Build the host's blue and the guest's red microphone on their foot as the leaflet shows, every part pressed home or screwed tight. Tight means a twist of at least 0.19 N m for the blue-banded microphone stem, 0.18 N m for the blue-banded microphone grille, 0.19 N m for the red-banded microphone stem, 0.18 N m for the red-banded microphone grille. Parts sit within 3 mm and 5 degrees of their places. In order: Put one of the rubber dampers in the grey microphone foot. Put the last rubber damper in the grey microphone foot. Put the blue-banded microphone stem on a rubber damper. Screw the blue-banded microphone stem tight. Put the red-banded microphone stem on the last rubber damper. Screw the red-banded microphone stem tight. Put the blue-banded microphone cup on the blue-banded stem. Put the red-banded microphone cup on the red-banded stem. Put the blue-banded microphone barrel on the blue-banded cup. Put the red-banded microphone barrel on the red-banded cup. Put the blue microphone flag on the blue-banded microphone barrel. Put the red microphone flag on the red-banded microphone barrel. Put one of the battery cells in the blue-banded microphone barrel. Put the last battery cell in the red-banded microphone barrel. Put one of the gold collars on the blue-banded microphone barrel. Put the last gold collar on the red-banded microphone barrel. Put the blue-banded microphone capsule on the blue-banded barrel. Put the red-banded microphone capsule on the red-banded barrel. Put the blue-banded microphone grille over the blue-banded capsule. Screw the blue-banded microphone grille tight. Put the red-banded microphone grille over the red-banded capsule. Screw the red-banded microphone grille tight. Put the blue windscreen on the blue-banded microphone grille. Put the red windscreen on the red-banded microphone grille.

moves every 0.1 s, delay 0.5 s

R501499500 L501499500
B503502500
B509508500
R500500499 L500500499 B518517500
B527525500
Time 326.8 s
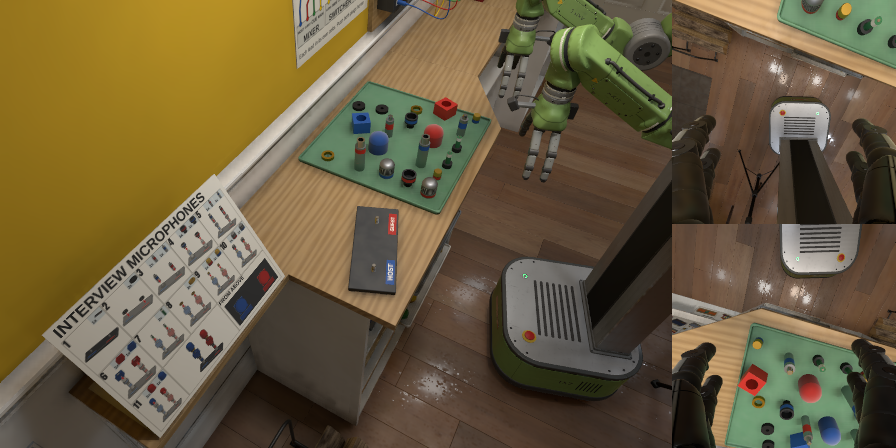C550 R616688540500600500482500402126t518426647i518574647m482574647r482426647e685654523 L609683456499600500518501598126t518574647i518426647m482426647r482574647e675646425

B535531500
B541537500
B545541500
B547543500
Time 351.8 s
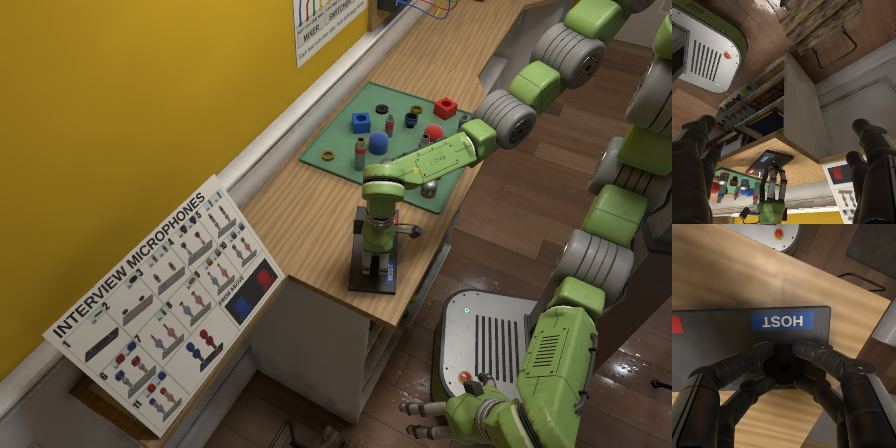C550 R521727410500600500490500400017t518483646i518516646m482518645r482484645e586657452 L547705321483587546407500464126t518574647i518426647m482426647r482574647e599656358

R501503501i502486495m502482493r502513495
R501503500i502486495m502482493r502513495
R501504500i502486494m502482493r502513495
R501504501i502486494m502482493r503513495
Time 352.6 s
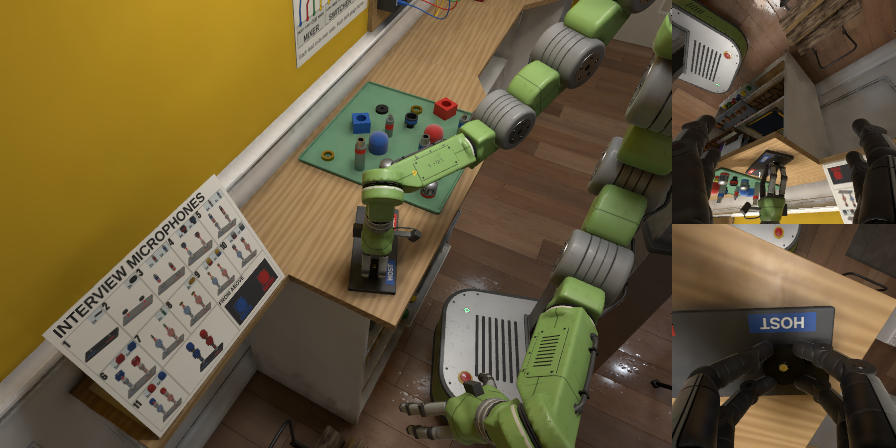C550 R521730410500600500490500400017t518483646i518516646m482518645r482484645e585657452 L547705321483587546407500464126t518574647i518426647m482426647r482574647e599656358

Ri502486495m502482493r503513496
R502500500i503486494m502482493r503513495
R502500500i503486494m502482493r503513495
R501501501i503486495m502482493r503513495
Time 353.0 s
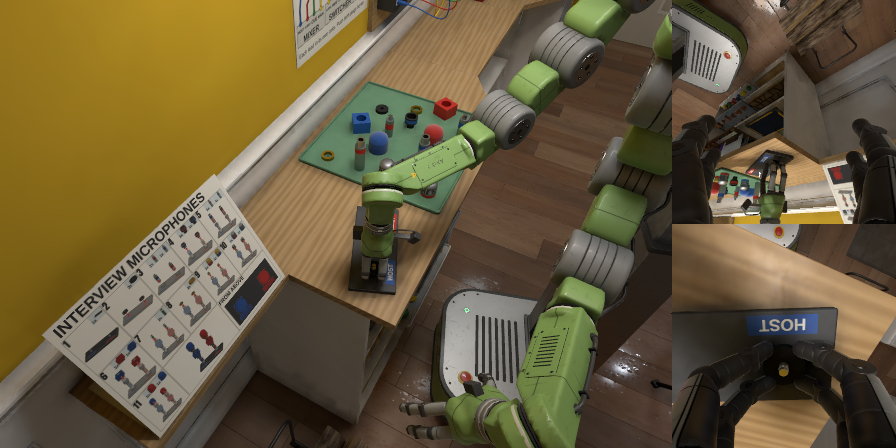C550 R521732410500600500490500400017t518483646i518516646m482518645r482484645e585657452 L547705321483587546407500464126t518574647i518426647m482426647r482574647e599656358

Ri503486495m502482493r503513495
Ri503486495m502482493r503513495
Ri503486495m502482493r503513495
Ri503486495m502482493r503513495
Rt499513495i503486495m502482493r503513495
Ri503486495m502482493r503513495
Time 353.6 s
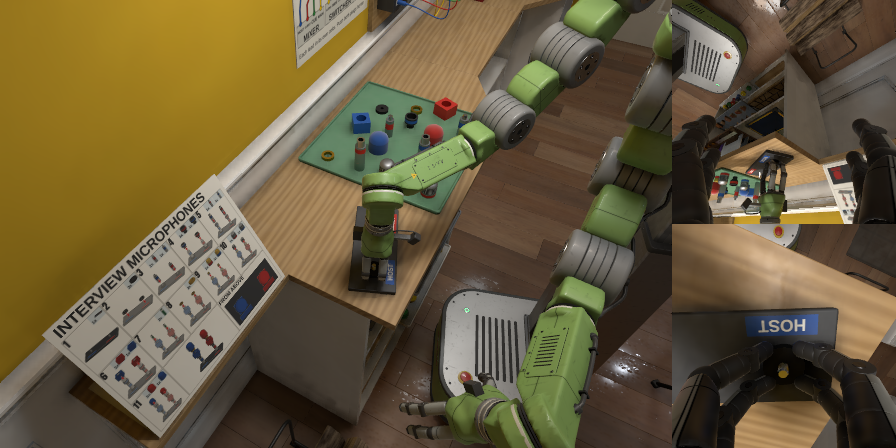C550 R521732410500600500490500400017t518483646i518516646m482518645r482484646e585657452 L547705321483587546407500464126t518574647i518426647m482426647r482574647e599656358

Ri503486495m502482493r503513495
Rt499507497i501492497m501490496r501507497
Rt500501500i500499500m500499500r500501500
Rt500499500i500501500m500501500r500499500
Rt500499500i500502500m500501500r500499500
Rt500498500i500502500m500502500r500498500
Rt500497500i500503500m500503500r500497500
Rt500491500i500510500m500509500r500489500
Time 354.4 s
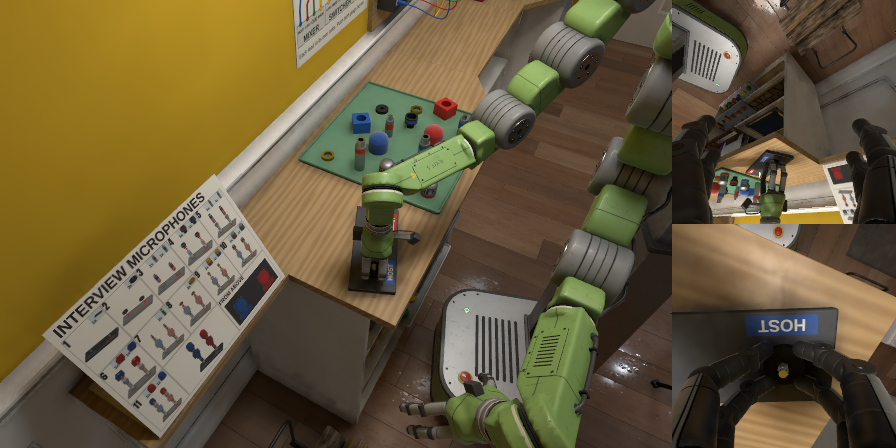C550 R521732410500600500490500400018t519482646i518516646m482518646r482483646e585657452 L547705321483587546407500464126t518574647i518426647m482426647r482574647e599657358

Rt499489501i500513501m500511501r500487501
Rt499489501i500513501m500512501r500487501
Ri500510501m500509501r500490501
Rt500499500m500507501
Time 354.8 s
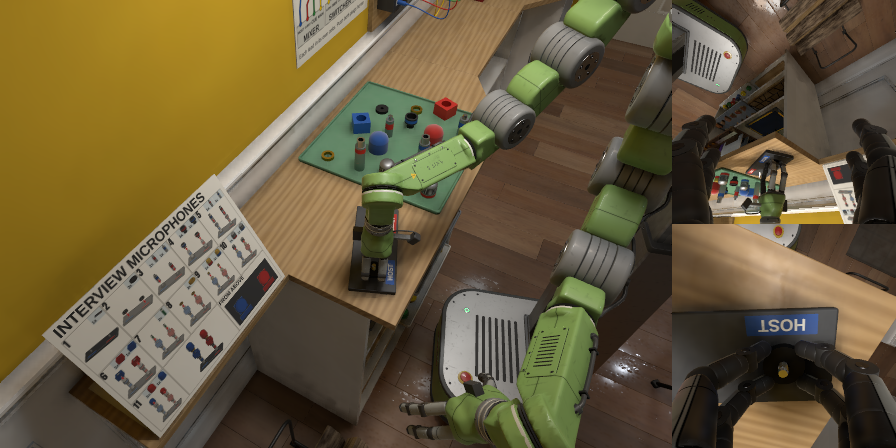C550 R521732410500600500490500400023t519480646i518519646m482520646r482481646e585657452 L547705321483587546407500464126t518574647i518426647m482426647r482574647e599657358

Rt500502500i500499500m500499500r500501500
Rt500508498i500489498m500489498r500512498
Rt500513497i500480496m500480496r500520496
Rt500514496i500479494m500478494r500522494
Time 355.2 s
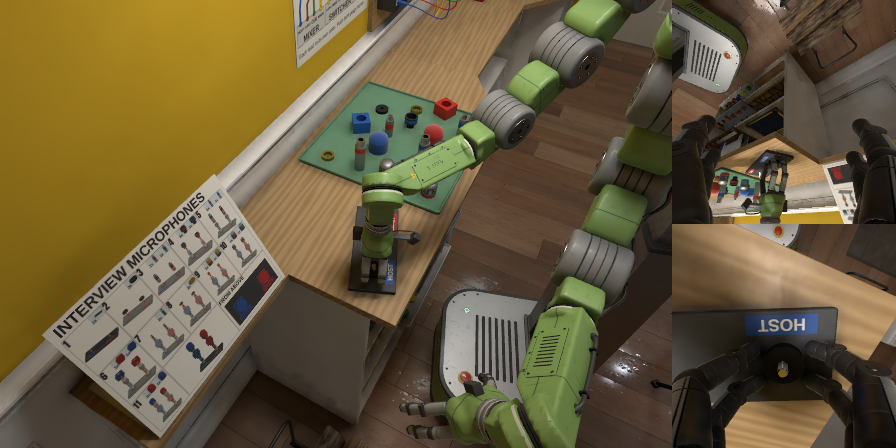C550 R521732410500600500490500400047t518468647i518531646m482531646r482469646e585657452 L547705321483587546407500464126t518574647i518426647m482426647r482574647e599656358

R501497501t500496502i500506502m500506502r500494502
R501491500t500491503i500512503m500513503r500489503
R501484501t501489503i500514504m500515504r500487503
R501478503t500496500i500506501m500506501r500494501
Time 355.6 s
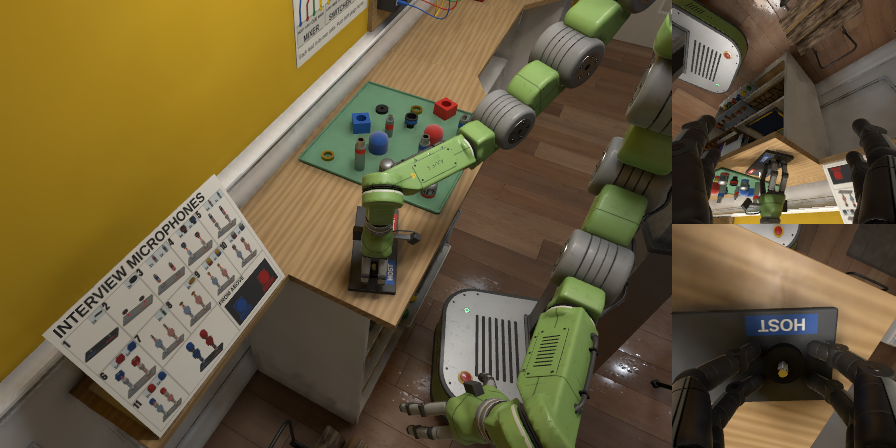C550 R521732410500600500490500400032t518475645i518523645m482524645r482477645e585657452 L547705321483587546407500464126t518574647i518426647m482426647r482574647e599657358

R502475510t500500499i500501500m500501500r500499500
R503474521i500498499m500498499
R504478533t500501500r500502499
R505485544m500499500
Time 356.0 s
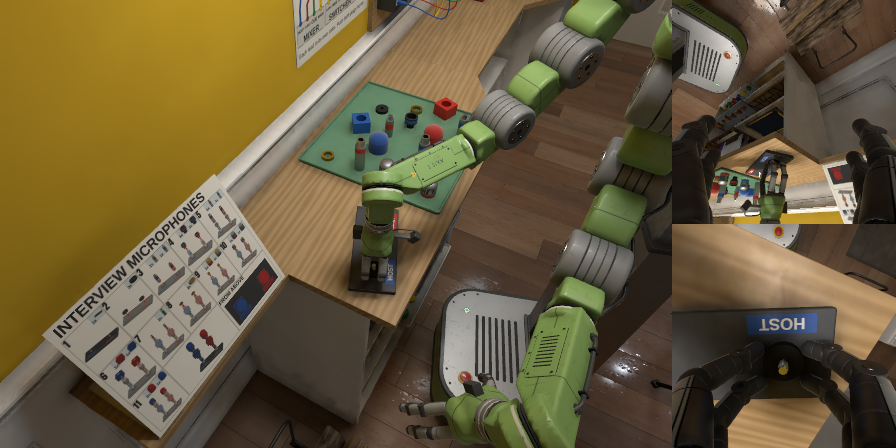C550 R521729410500600500490500400042t518471647i518529647m482529647r482471647e586657452 L547705321483587546407500464126t518574647i518426647m482426647r482574647e599656358

R505489550r500501500
R505490552
R505490552
R505491551
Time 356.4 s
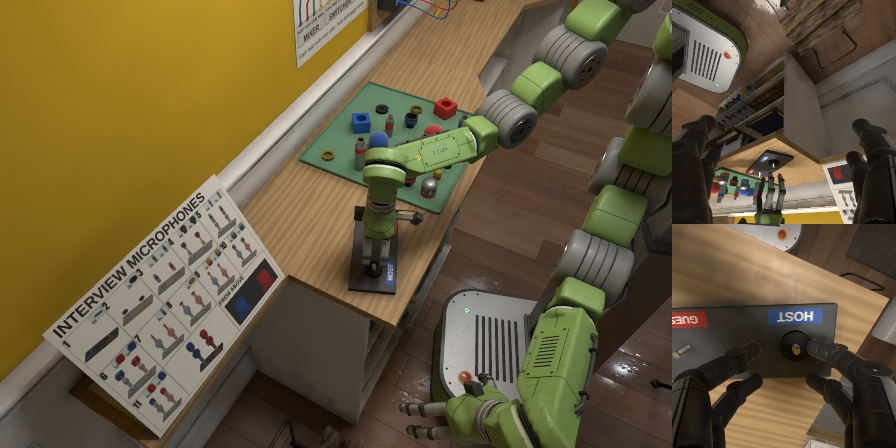C550 R522719418500600500490500400043t518471646i518529647m482529646r482470647e589660458 L547705321483587546407501464126t518574647i518426647m482426647r482574647e599656358

R505491552
R505491553
R505491553e508497518
R505492553
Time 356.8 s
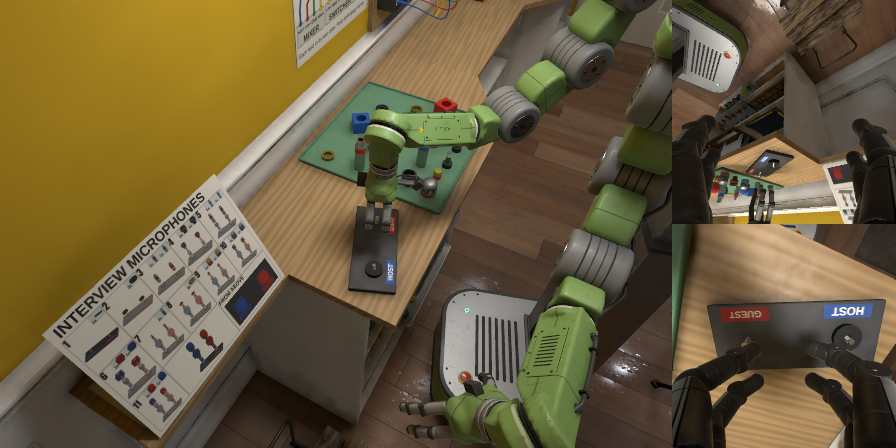C550 R524714440500600499490499400042t518471646i518529646m482529647r482471647e595665468 L547705321483587546407500464126t518574647i518426647m482426647r482574647e599656358

R505493553
R506495553
R506495552
R505496551
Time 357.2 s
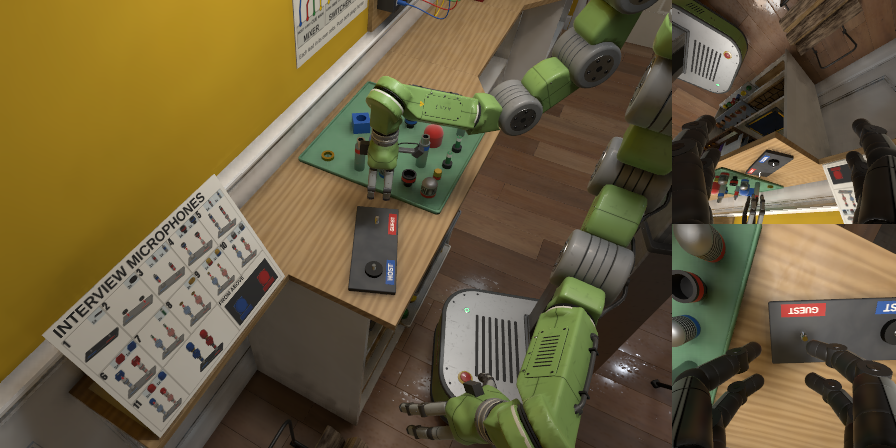C550 R525710462500600499490499400042t518471646i518529646m482529647r482471647e599666477 L547705321483587546407501464126t518574647i518426647m482426647r482574647e599656358

R505497551
R505500552
R505501552
R506502552
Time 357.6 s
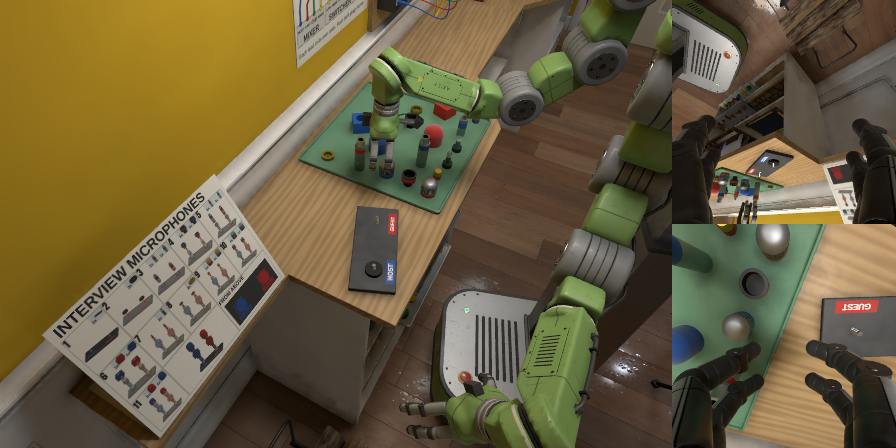C550 R527708484500600499490499400042t518471646i518529646m482529647r482471647e602665484 L547705321483587546407500464126t518574647i518426647m482426647r482574647e599656358

R506502552
R505502552
R505502552
R505503551
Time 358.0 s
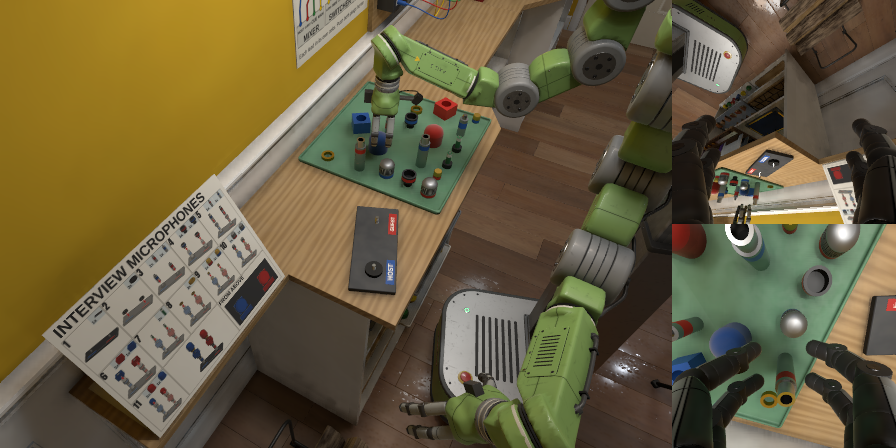C550 R529708506500600499490499400042t518471646i518529646m482529647r482471647e602664491 L547705321483587546407500464126t518574647i518426647m482426647r482574647e599656358

R505502551
R504502550
R504502550
R505503550
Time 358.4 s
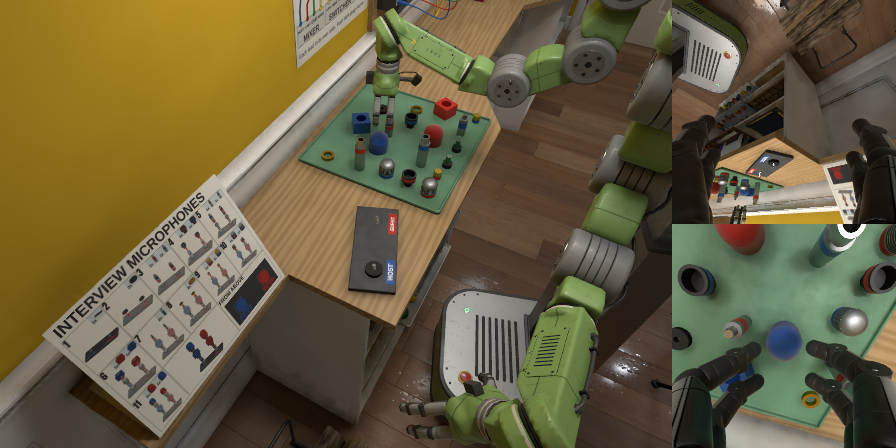C550 R531709528500600499490499400042t518471646i518529646m482529647r482471647e599662499 L547705321483587546407500464126t518574647i518426647m482426647r482574647e599656358

R505509548
R504520542
R503529533
R502533519
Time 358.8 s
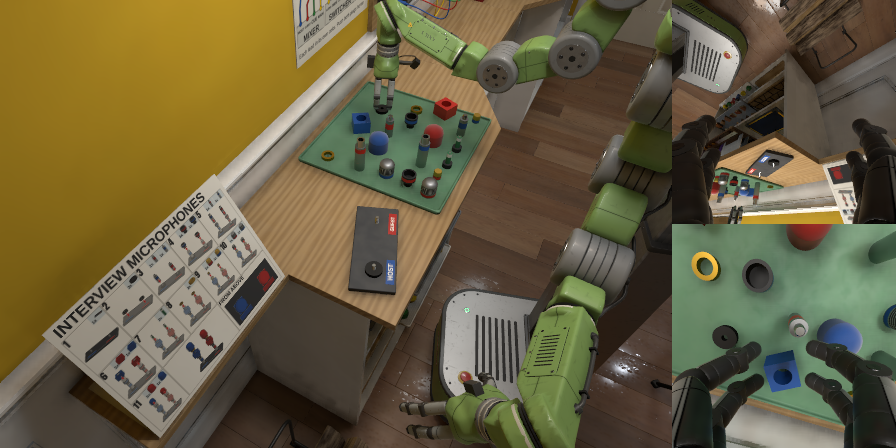C550 R532710550501600499490499400042t518471646i518529646m482529647r482471647e595659509 L547705321483587546407500464126t518574647i518426647m482426647r482574647e599656358

R501532509
R501527502
R501520499
R501515498
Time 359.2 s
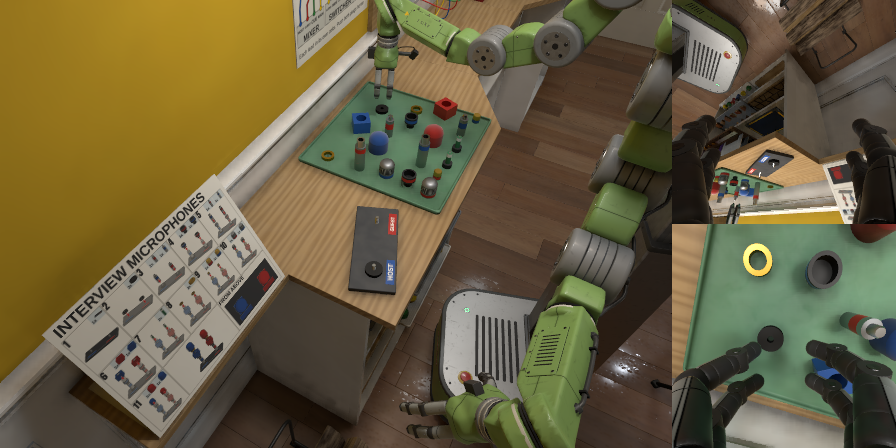C550 R533718568501600499490499400042t518471646i518529646m482529647r482471647e592655520 L547705321483587546407500464126t518574647i518426647m482426647r482574647e599656358

R500508499
hold
hold
R501500499500499500500
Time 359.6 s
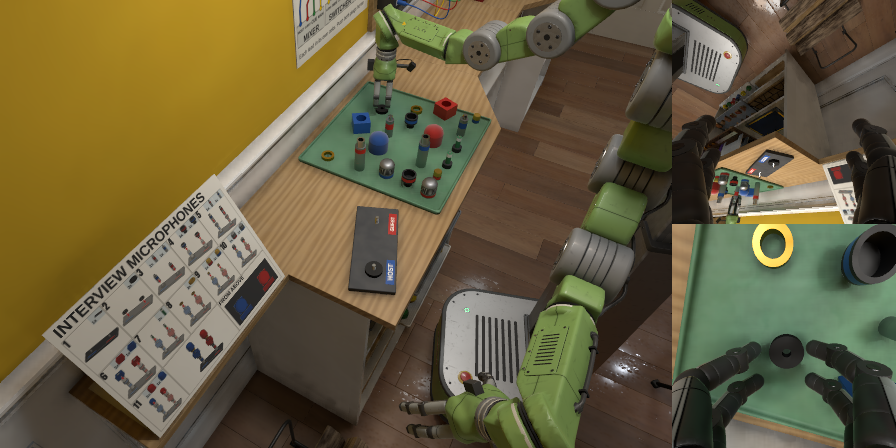C550 R534730571501600499490500400042t518471646i518529646m482529647r482471647e591655522 L547705321483587546407500464126t518574647i518426647m482426647r482574647e599656358

hold
hold
R501499500
hold
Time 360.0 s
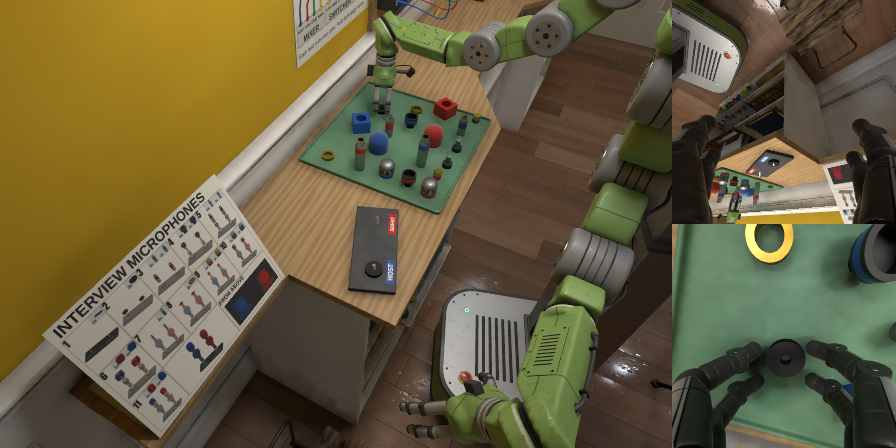C550 R533732571500600500490500400042t518471646i518529646m482529647r482471647e590655522 L547705321483587546407500464126t518574647i518426647m482426647r482574647e599656358

R501500500
R501502499
R502503499
R502502499
R501502499
R501501500
R501501500
